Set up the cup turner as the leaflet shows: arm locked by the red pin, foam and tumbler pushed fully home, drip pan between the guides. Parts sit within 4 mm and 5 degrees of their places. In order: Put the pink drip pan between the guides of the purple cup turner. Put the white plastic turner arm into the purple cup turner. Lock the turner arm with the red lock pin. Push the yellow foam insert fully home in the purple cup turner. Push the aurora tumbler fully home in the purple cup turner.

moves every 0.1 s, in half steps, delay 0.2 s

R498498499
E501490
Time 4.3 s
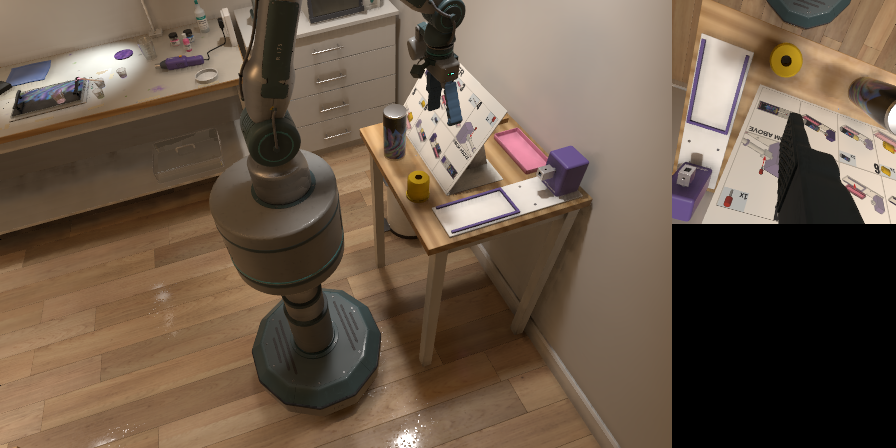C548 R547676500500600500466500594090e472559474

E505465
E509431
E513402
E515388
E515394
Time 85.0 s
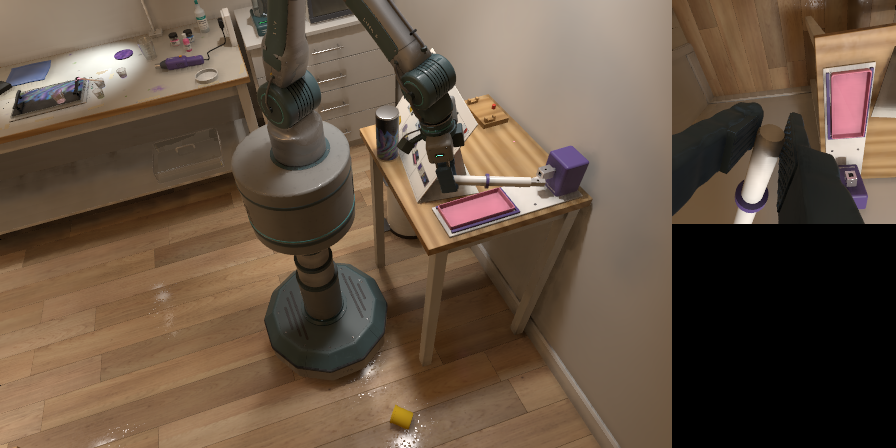C548 R544674427524597497518499598019e472557483

R497496503
hold
hold
hold
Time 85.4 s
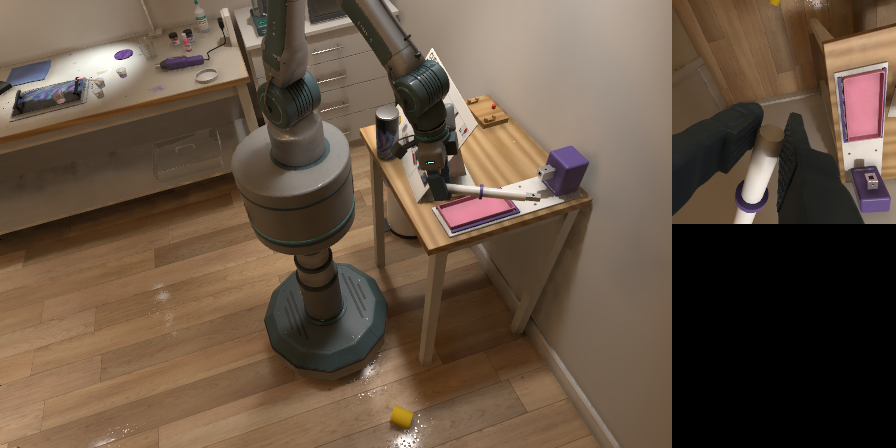C548 R541675423523597494525500597019e471557482

R479502474500514500500
R463508452500526500500
R462508449499528498500
R472506463497520499500
R485502485498510501500
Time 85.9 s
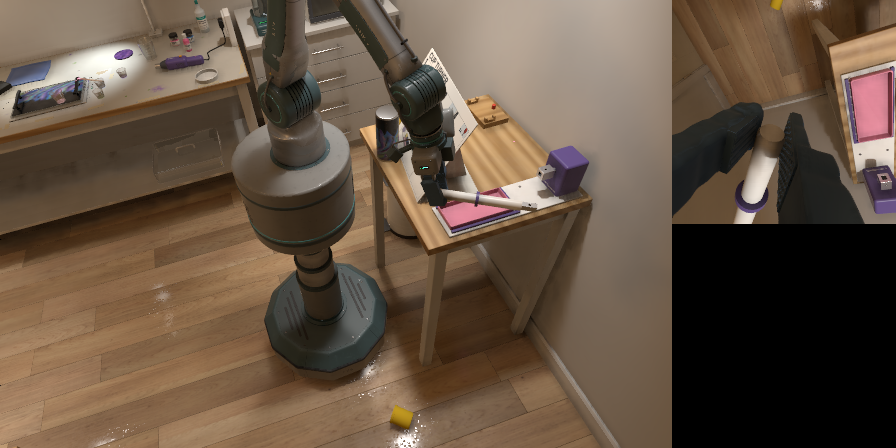C548 R538676418523597493533499594019e471558480

hold
R498496501
hold
B499500500
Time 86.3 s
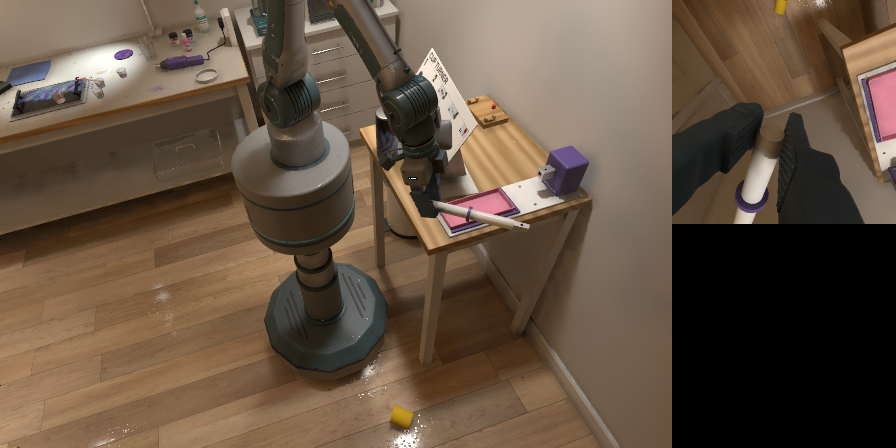C548 R535677414522597490542500591019e471558478

B492500500
B479501500
B464502500
B452502500
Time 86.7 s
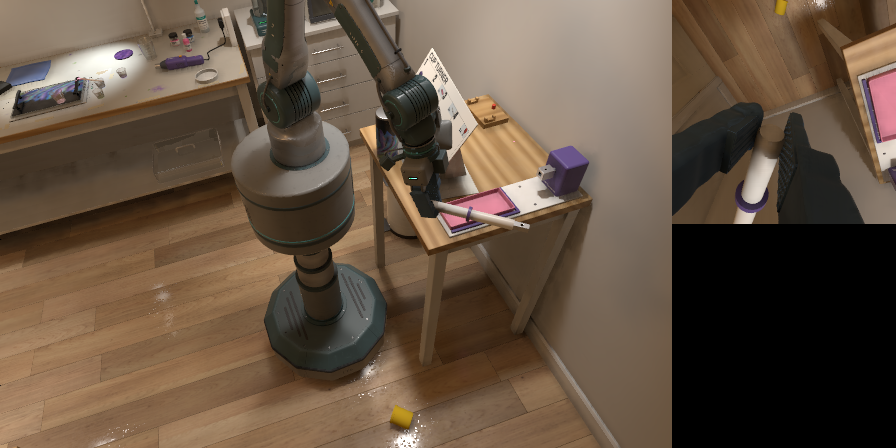C548 R534677413521597490542500591019e470558478

B443502501
B439502501
B440502500
B446502500
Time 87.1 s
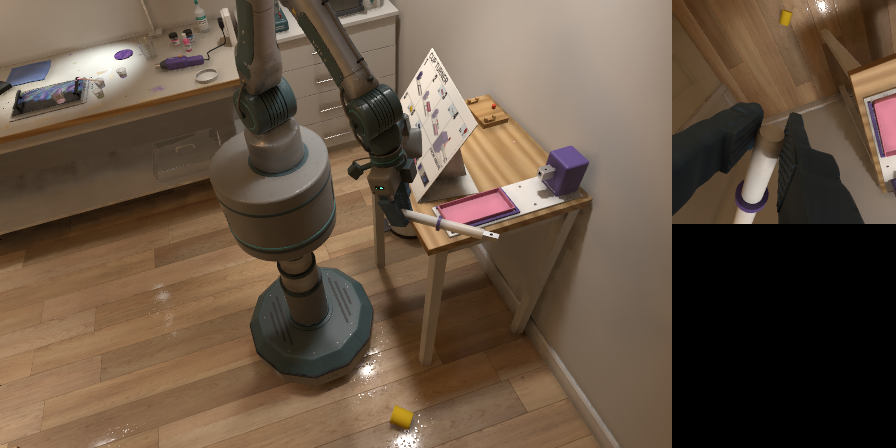C548 R516677407522597490542500591019e452558473

B456502500
B468501500
B483500500
hold
